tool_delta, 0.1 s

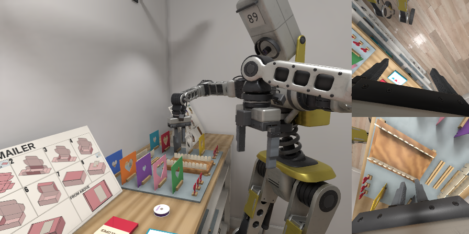R 15 306 1056, 2 100 2, -94 3 -34, 24. L 192 189 509, 0 100 0, 27 0 -96, 110. Base. Camera 441, 0 17 98, 100 2 0

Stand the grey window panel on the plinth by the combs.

R483499495501499517500 L500500500 B500500500
